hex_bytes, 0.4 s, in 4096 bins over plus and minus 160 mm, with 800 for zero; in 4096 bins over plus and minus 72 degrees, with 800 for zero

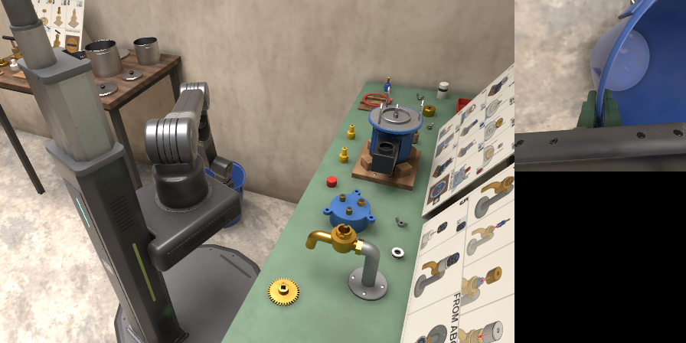R -228 1230 1393, -9 97 22, -36 -24 90, 8. Base. Camera 1459, -4 61 79, 100 6 0

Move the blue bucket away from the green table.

7FD8028278177FE7FD900800800800
